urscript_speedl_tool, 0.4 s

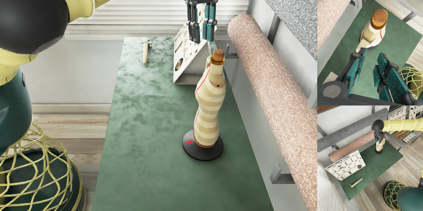R 120 335 679, 8 96 -27, -96 0 -29, 27. Base. Camera 698, 0 66 75, 100 -1 0

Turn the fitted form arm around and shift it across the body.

speedl(in_tool([0.012, -0.065, 0.045, -0.08, -0.47, 0.46]), a=5)
rq_move(193)
set_base([0.000, 0.000, 0.000])
